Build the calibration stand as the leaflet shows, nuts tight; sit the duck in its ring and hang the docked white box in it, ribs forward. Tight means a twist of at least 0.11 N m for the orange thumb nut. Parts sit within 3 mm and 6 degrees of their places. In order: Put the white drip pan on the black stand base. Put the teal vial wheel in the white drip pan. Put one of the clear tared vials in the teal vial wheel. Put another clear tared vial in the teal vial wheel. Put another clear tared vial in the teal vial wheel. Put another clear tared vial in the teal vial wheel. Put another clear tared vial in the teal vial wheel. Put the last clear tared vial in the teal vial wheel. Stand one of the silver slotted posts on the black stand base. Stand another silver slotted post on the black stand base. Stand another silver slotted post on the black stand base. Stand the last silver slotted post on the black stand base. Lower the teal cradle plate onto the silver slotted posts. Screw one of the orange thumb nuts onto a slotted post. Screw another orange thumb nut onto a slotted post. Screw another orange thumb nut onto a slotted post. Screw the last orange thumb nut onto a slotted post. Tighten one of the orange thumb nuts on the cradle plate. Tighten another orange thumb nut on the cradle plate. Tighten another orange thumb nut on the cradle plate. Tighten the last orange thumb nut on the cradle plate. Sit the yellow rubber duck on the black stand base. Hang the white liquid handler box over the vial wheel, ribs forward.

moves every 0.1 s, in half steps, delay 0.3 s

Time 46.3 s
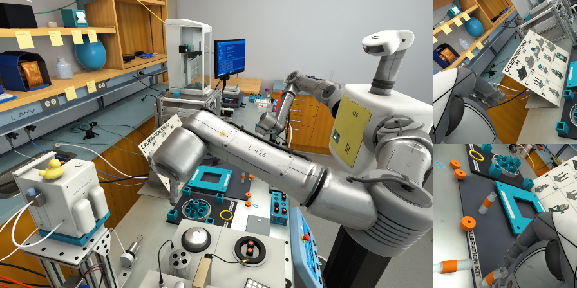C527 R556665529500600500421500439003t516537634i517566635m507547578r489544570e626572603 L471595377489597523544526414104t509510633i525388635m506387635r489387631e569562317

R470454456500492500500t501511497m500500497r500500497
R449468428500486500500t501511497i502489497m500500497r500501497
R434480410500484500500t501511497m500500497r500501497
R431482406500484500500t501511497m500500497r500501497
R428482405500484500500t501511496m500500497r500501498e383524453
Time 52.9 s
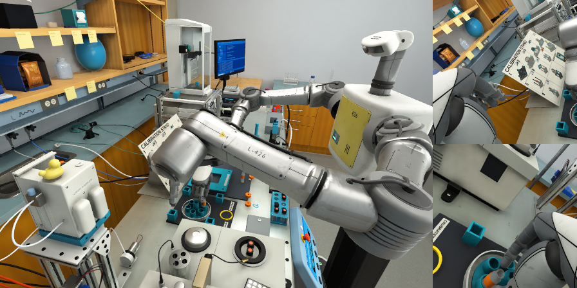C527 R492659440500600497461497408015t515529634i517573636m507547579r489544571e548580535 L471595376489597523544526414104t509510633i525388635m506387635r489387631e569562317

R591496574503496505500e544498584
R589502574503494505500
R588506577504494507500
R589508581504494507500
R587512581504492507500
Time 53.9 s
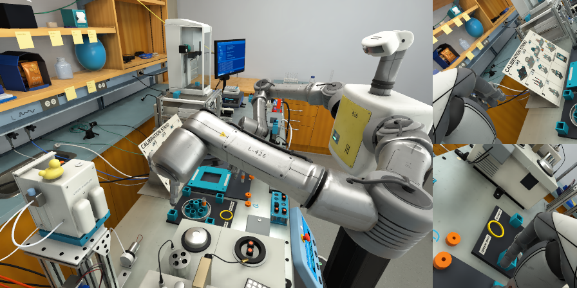C527 R531654475488599501468497405015t515529634i517573636m507547580r489544572e575580578 L471595376489597524544526414104t509510633i525388635m506387635r489387631e569562317

R580528587506494507500
R577528586504494509500
R577528584504494509500
R576528580504494507500
R565528568503496505500
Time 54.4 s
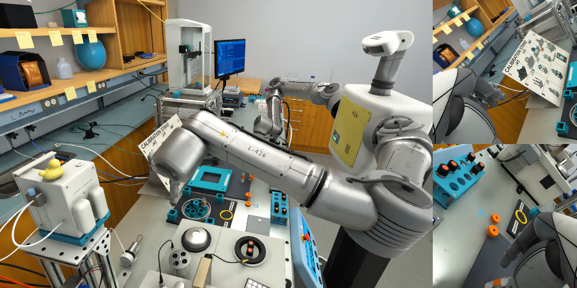C527 R551659496480598505473499404015t515529634i517573636m507547580r489544572e599580594 L471595376489597524544526414104t509510633i525388635m506387635r489387631e569562317

R550530549503496503500
R530526529502498501500
R512514514
R503502503
hold
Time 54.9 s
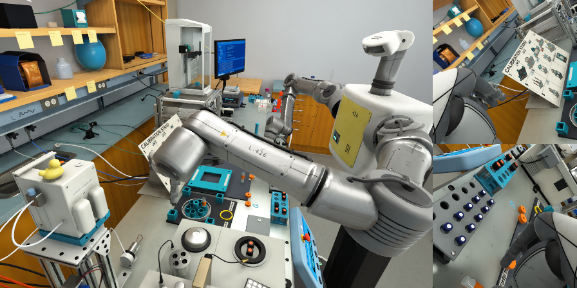C527 R568666515473596506477500403015t515529634i517573636m507547580r489544572e623576602 L471595377489597523544526414104t509510633i525388635m506387635r489387631e569562317

hold
hold
hold
R501500498
hold
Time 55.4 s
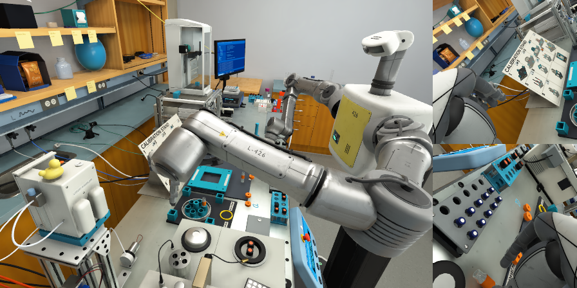C527 R569668517474596507477501403015t515529634i517573636m507547580r489544572e625576603 L471595377489597523544526414104t509510633i525388635m506387635r489387631e569562317

hold
hold
R500516500500498502500t500499500i500501500
R500534500500496502500
R500542502t500499500
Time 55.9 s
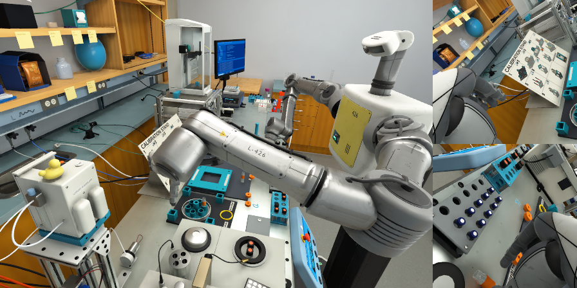C527 R569668516474596507477501403015t515529634i517573636m507547580r489544572e625576602 L471595377489597523544526414104t509510633i525388635m506387635r489387631e569562317

R501534504
R502520501
hold
R502500500
hold
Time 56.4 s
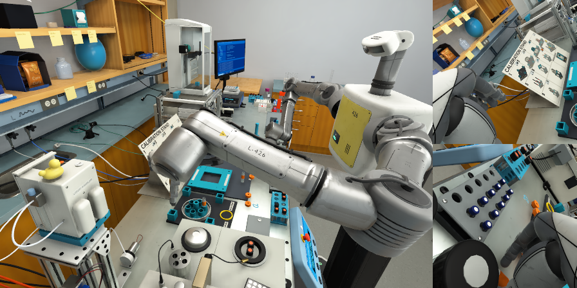C527 R568676517473596507479501402016t515528634i517574636m507547580r489544572e624582602 L471595377489597523544526414104t509510633i525388635m506387635r489387631e569562317

Rt500502500i499497500
Rt501506500i500494500
Ri500494500
Rt501505500i501493500
Rt501504500i501493500
Rt501504500i501493500
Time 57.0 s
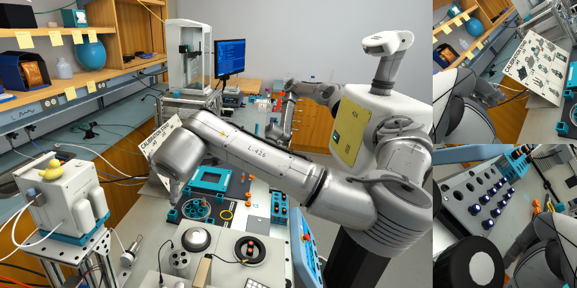C527 R568677517473596507479501402010t515532634i516570636m507547580r489544572e624583602 L471595377489597523544526414104t509510633i525388635m506387635r489387631e569562317

R502494501t500501500i500497499
R497474503t501506498i501493497m500500498r500500499
R488454503500502500500t501511496i502490496m500500496r500500497
R474460504500516500500t501513496i502489496e492480500
R466482503500530500500t501512496m500500497r500500497e493512498
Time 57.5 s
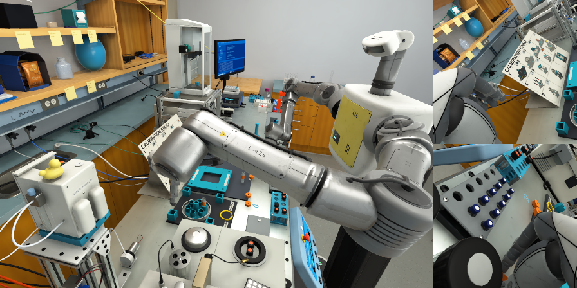C527 R568676517473596507479501402005t516534635i517564636m507547580r489544572e624583602 L471595377489597523544526414104t509510633i525388635m506387635r489387631e569562317

R462496505500540500500t501512497m500500497r500500497
R461498508500542500500t501512497m500500497r500500497
R463498507500542502500t501512497m500500497r500500497
R463496507500542502500t501512496m500500497r500501497
R463494507500542502500
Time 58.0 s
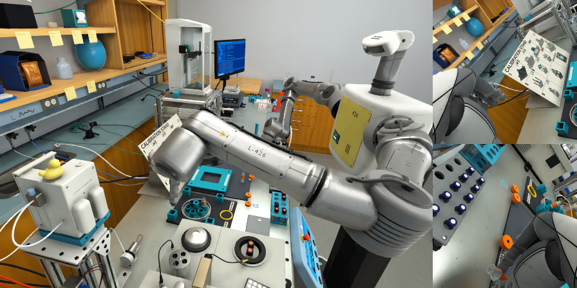C527 R560670518476596512458501409003t516536634i518563635m507547575r489544567e623581602 L471595376489597523544526414104t509510633i525388635m506387635r489387631e569562317

R463492507500542502500t501512496m500500497r500501497
R465488509500540502500
R468484512500540502500t501511497m500501497r500501498
R469484514502542501500
R471488516502542501500e472526487
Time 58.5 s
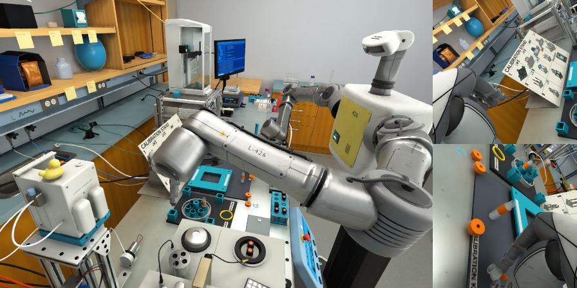C527 R550669521482596520428501430003t516536634i518563635m507547570r489545562e622590600 L471595377489597523544526414104t509510633i525388635m506387635r489387631e569562317

R476504512500542502500
R484522510500540502500
R493536504502528500500
R498536500502516500500
R502524500
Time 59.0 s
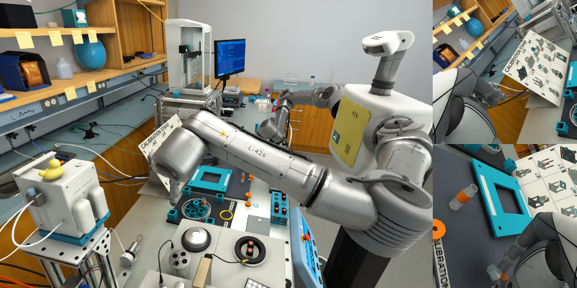C527 R543667525490596525408500461004t516536634i518563635m507548568r489546561e617597597 L471595376489597523544526414104t509510633i525388635m506387635r489387631e569562317

hold
R502500501
hold
hold
hold
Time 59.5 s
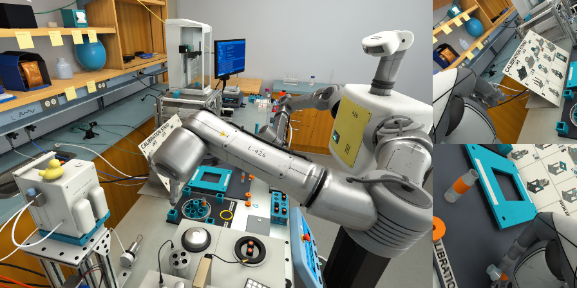C527 R542673525493596527404501471004t516536634i518563635m507548568r489546561e615606593 L471595376489597523544526414104t509510633i525388635m506387635r489387631e569562317

hold
R500500502
hold
hold
hold
R502502500
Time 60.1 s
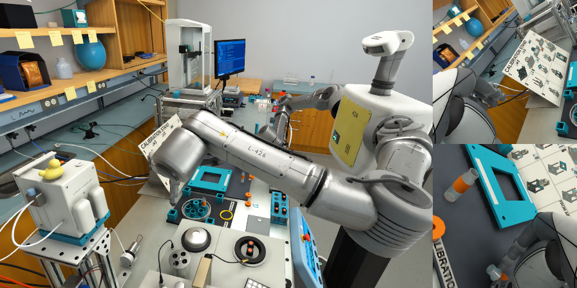C527 R542674525493596527404501470004t516536634i518563635m507548568r489546561e615606593 L471595376489597523544526414104t509510633i525388635m506387635r489387631e569562317

R502504500
hold
hold
hold
Rt501506498i501495498
Rt500499500i500499500
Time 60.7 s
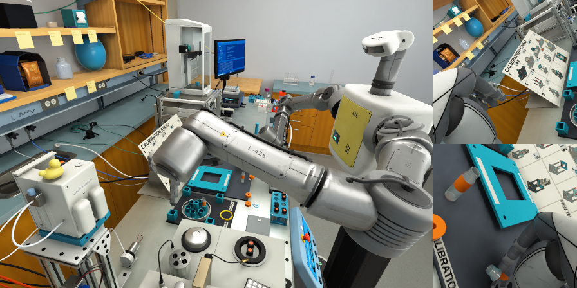C527 R542674525493596527404501470004t516536634i518563635m507548568r489546561e615606593 L471595376489597523544526414104t509510633i525388635m506387635r489387631e569562317

Ri500501500
hold
Rt500499500i500501500
Ri500501500
Rt499495500i499505500m500500501r500500501
Rt499494500i499508500m500500502r500498505
Ri499507500m500499507r500499506
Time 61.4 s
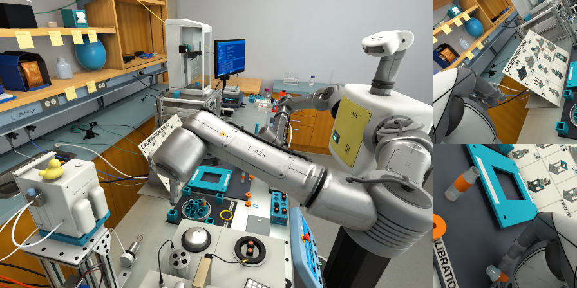C527 R542674525493596527404501470007t516534634i518565636m507548568r489546561e615606593 L471595376489597523544526414104t509510633i525388635m506387635r489387631e569562317

Rm500499505r500499506
Rm500497505r500499505
Rm499498504r500499504
R502486501
R500464502502502501500m500500502
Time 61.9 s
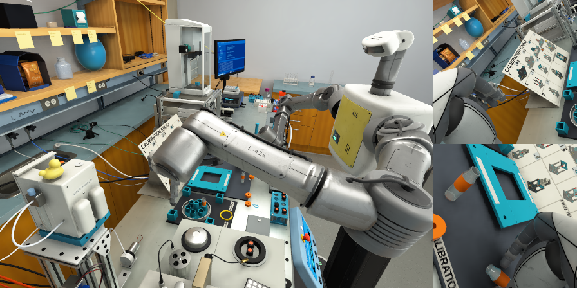C527 R542674525493596527404501470017t515528634i517573636m507547574r489544567e615606593 L471595376489597523544526414104t509510633i525388635m506387635r489387631e569562317

R494458501513502503500m500501502
R485476498525500502500e451508479
R483492496534498504500e440520468
R486494495538498505500m500501501
R499490494540500504500m500501501
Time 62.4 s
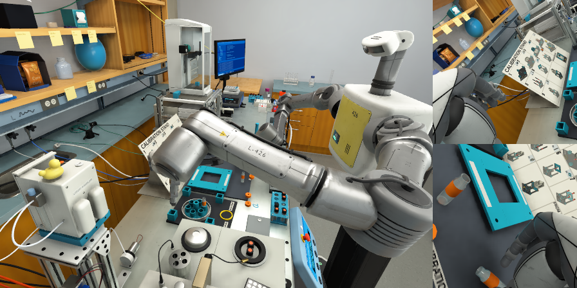C527 R541669526492595530404501471016t515527634i517574636m507545578r489543571e614605593 L471595377489597523544526414104t509510633i525388635m506387635r489387631e569562317

R515490492540500504500m500501501
R523494492536500503500
R523502494530500503500
R517506496521500501500
hold
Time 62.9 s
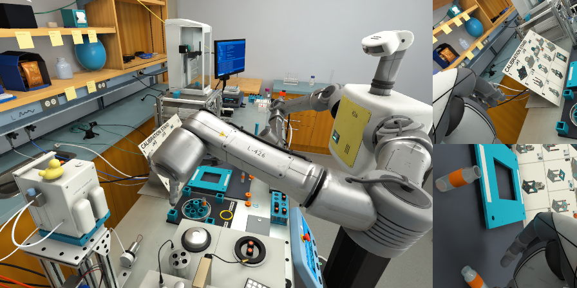C527 R539666525488580559404507472017t515527634i517574636m507547580r489543571e601612585 L471595376489597523544526414104t509510633i525388635m506387635r489387631e569562317

hold
hold
hold
R504514501489494507500
R504528501480490511500
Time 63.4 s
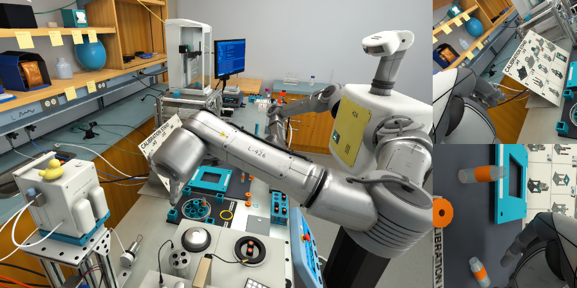C527 R542667525487570570404510473017t515527634i517574636m507547580r489543571e598616580 L471595376489597523544526414104t509510633i525388635m506387635r489387631e569562317

R507538502484490510500e532494521
R505538503491494504500
R502526501
hold
R502500500499500502500
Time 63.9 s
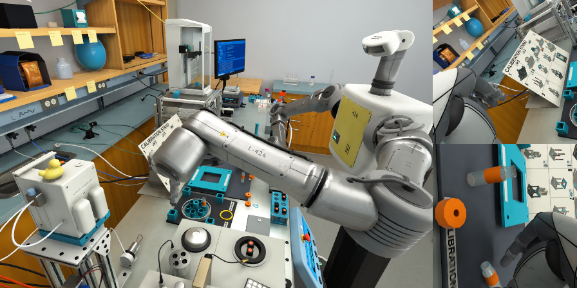C527 R542673524480576562406502467017t515527634i517574636m507547580r489543571e603616583 L471595376489597523544526414104t509510633i525388635m506387635r489387631e569562317

hold
hold
Rt500502500i499498500
Rt501505500i500494500
hold
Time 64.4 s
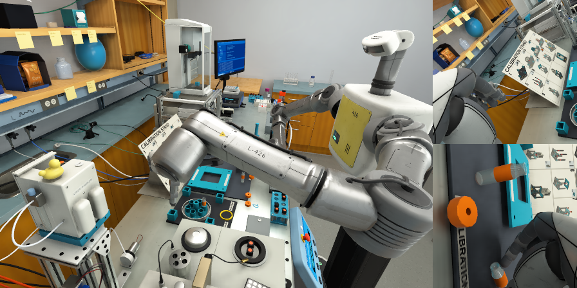C527 R542675524479576561406501466017t515527634i517574636m507547580r489543571e605616584 L471595376489597523544526414104t509510633i525388635m506387635r489387631e569562317

Rt501504500i501494500
Rt501504500i501494500
Ri500494500
Rt500504500i500494500
Rt500501500i500497499
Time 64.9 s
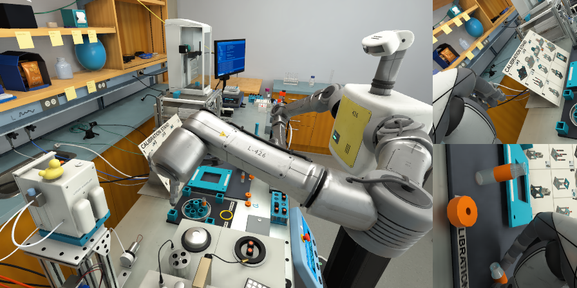C527 R542675524479576561406501466008t516533634i517567636m507547580r489543571e605616584 L471595376489597523544526414104t509510633i525388635m506387635r489387631e569562317

Rt500506498i501493497m500500499r500500499
Rt501511497i502489496m500500496r500500497
R502496500t501512496
R497474497498500499500t501513496i502489496m500500497r500500497
R488452493493500498500t501512496m500500497r500500497
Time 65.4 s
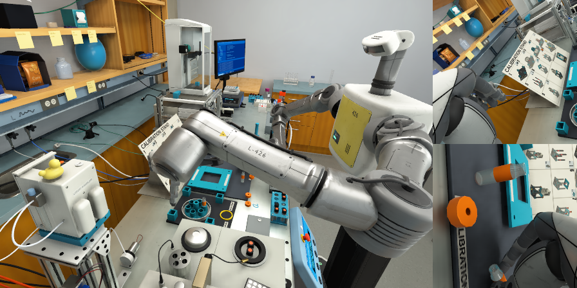C527 R542675524479576561406501466004t516534634i517562635m507547579r489543570e605616584 L471595376489597523544526414104t509510633i525388635m506387635r489387631e569562317

R464448478482500494500t501511497m500500497r500500497
R441458463470502489500t501511497m500500497r500501497e460470498
R425468455464502488500t501512497m500500497r500501497e454472491
R420474454462500489500t501512497m500500497r500501497e458474488
R422476452460500489500t501512497m500500497e460478488
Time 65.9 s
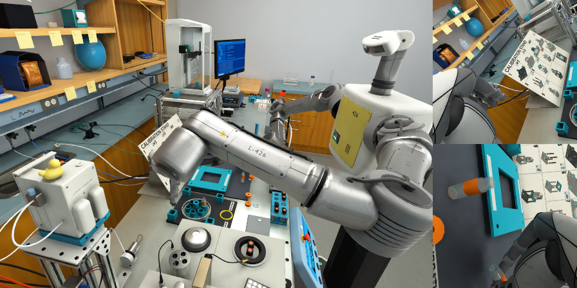C527 R537667521481582554406501466004t516535634i517562635m507547574r489544565e602613584 L471595376489597523544526414104t509510633i525388635m506387635r489387631e569562317

R426474451460500489500t501512497m500500497r500501498
R429474448460500489500t501512497m500501497
R430474443460502489500t501512496r500502499
R435474440462502489500t501512496
R439474437462500489500t501512496
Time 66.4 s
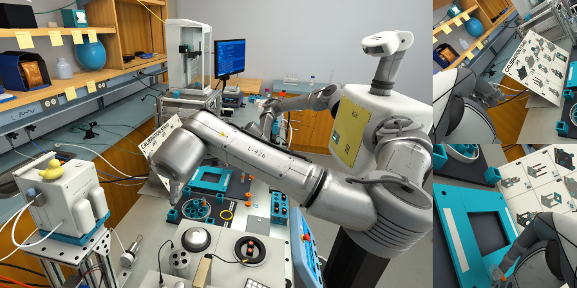C527 R517662507492597525405501467004t516535634i517562635m507548569r489545561e591607581 L471595376489597523544526414104t509510633i525388635m506387635r489387631e569562317

R442472434461500491500t501512497
R444470434461502491500t501512497
R450470432462502489500t501512497e461500460
R454470431462502489500t501512496e463502458
R458474430463502491500t501512496e466508457
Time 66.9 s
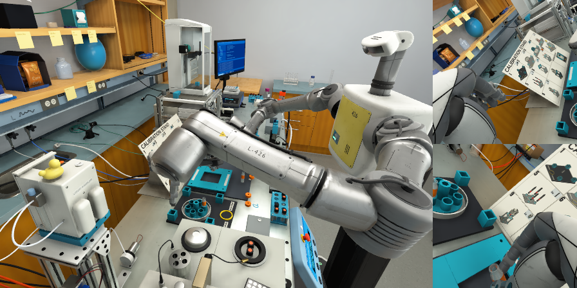C527 R501655490502600491405500468004t516535634i517562635m507549568r489547560e581606574 L471595376489597523544526414104t509510633i525388635m506387635r489387631e569562317

R459476428461502491500t501512496
R460476425462502489500t501512497
R461478421462502489500t501512497
R461486419462502489500t501512497
R461500421462502489500t501512497
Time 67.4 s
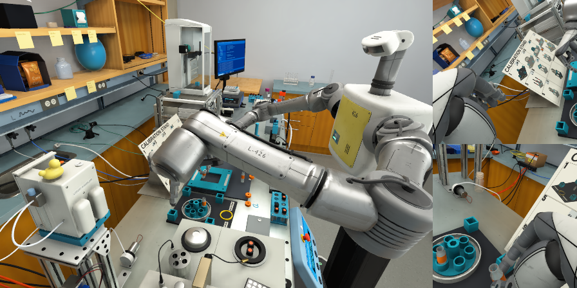C527 R489648470512591459405499469004t516535634i517562635m507549568r489547560e572607563 L471595376489597523544526414104t509510633i525388635m506387635r489387631e569562317

R466524432463502491500t501512496
R474548447465502490500t501512496
R486562470476502494500t501512496
R496556491489502499500t501512497
R502536501496502501500t501512497
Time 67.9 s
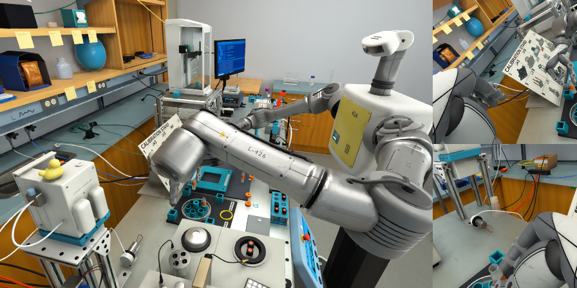C527 R479648450521571432405500470004t516535634i517562635m507549568r489547560e564613548 L471595376489597523544526414104t509510633i525388635m506387635r489387631e569562317

R505514503t501512497
Rt501512496
Rt501512496
Rt501512496
R500504502501500498500t501512497
